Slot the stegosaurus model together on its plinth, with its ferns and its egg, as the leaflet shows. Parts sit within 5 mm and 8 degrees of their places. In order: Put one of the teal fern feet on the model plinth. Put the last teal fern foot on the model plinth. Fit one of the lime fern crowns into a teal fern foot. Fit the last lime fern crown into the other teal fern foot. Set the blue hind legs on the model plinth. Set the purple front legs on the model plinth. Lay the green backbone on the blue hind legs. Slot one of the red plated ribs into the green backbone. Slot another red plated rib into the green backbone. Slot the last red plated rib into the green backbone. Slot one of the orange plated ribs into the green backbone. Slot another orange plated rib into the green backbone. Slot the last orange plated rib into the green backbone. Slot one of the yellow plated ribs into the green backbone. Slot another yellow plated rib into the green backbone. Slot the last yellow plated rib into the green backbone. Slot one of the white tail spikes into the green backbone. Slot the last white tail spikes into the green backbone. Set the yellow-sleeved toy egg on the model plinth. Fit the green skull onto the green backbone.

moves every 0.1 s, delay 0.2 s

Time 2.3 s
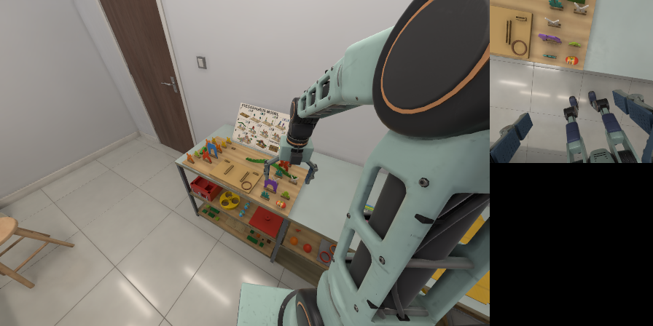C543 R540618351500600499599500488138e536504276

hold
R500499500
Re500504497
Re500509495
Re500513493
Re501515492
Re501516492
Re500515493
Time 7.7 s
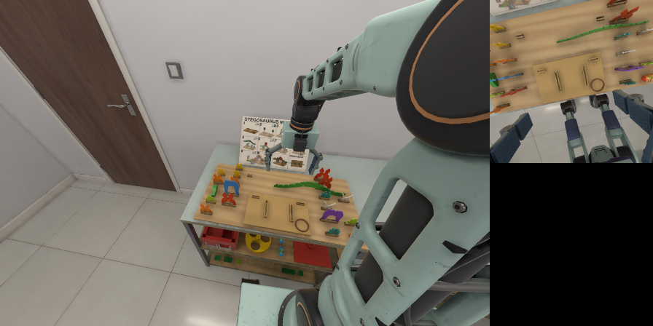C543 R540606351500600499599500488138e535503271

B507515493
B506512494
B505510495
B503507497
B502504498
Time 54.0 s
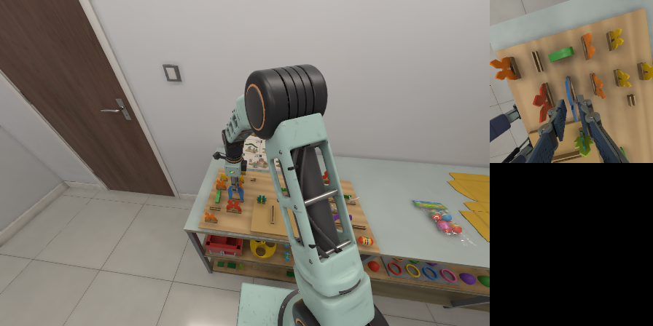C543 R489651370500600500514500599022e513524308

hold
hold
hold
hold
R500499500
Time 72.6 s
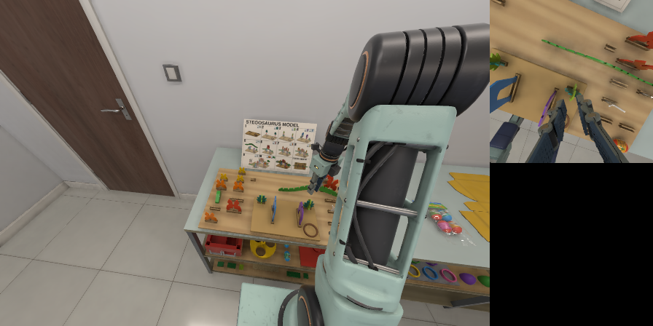C543 R575640360501600499584500554022e544515300

R514503516500482500500
R513503516500482500500
R513503516500481500500
R513504515500482500500
R513505515501482499500
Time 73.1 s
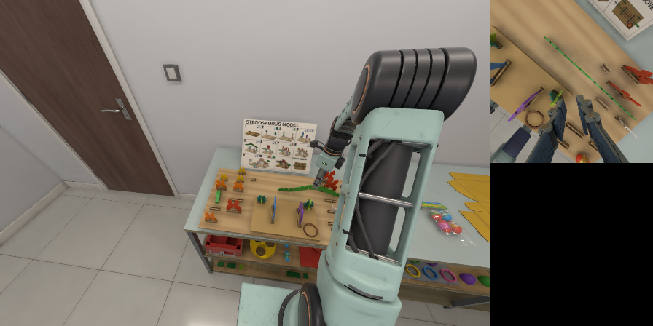C543 R582641369500600500560500580022e551520306

R512506514501482499500
R511506514500481500500
R511507513500482500500
R510509512501483500500
R506510509501488500500
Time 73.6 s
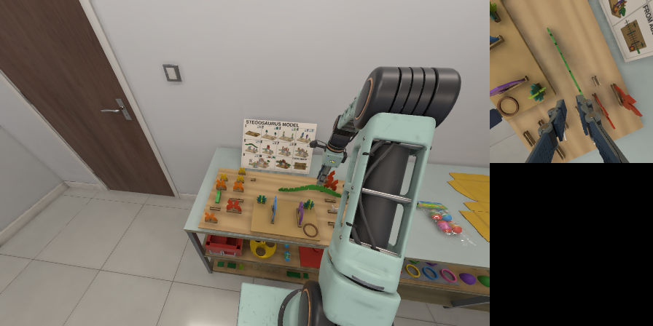C543 R589644377500600499529501596022e558527311

R504510505500494500500
R502506502
hold
hold
hold
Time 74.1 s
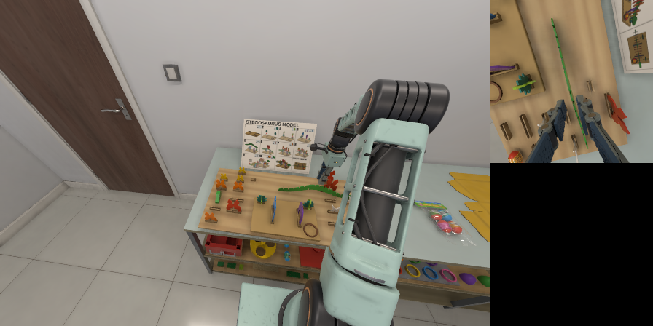C543 R592648380500600500514501599022e561530313

R500505500e496501503
R500510500e497504505
R500516500
R501520500
R501519500
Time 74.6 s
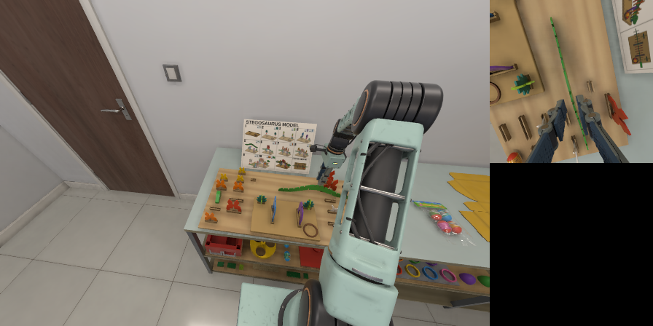C543 R592651380500600500514500599022e561532315

R500516500
R500511500
R500507500
R500504500
hold
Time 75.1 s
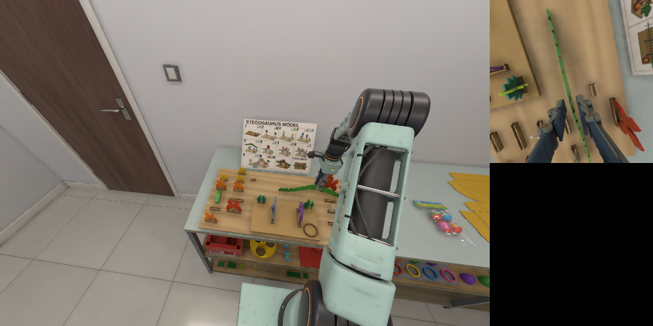C543 R592659380500600500514500599022e562535318

hold
R500500500501500500478
hold
hold
hold
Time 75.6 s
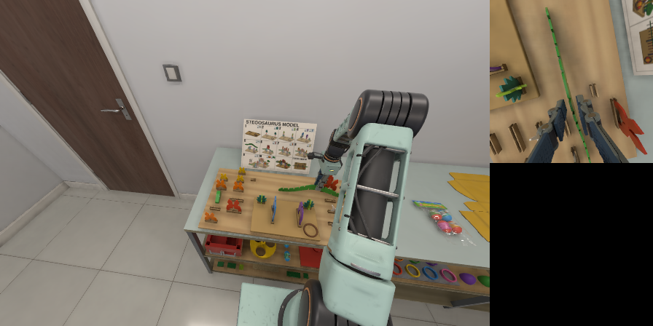C543 R592660380500600500514500599014e562535318

hold
hold
R500496500
R500490500
R499480499
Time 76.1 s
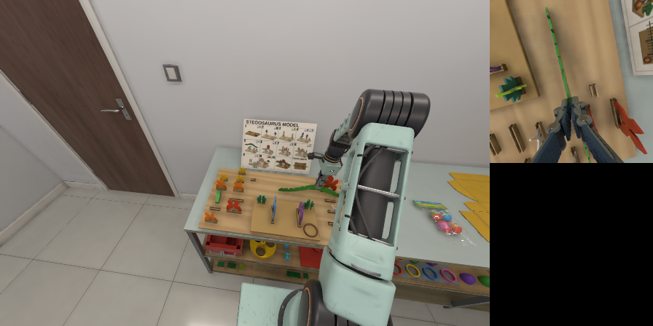C543 R592660380500600500514500599003e562535318

R497470498
R490464493499500500500
R479464486
R469467480
R464472476
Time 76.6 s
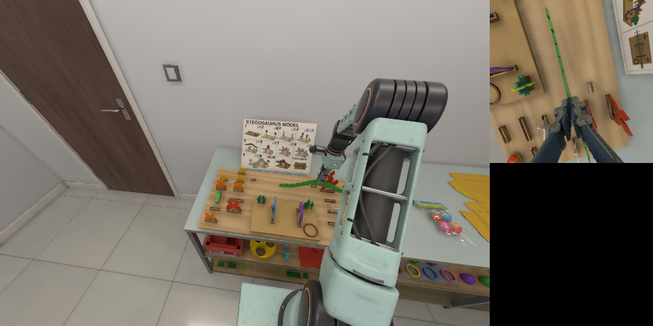C543 R589646378500600500515500599003e557525310

R461477474
R458480472
R457484472
R457487472
R457490472
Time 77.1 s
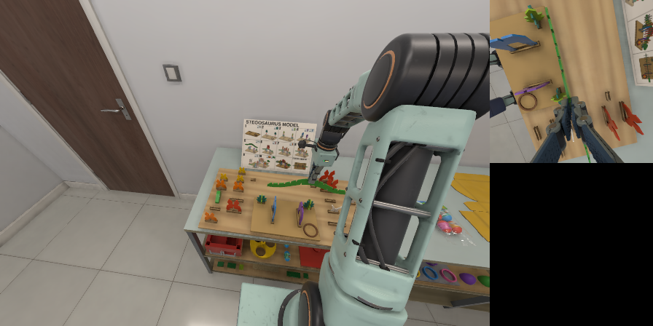C543 R568632364500600501515499599003e546511293

R457494472
R461499475
R467504479
R478507485
R488509492499500501500
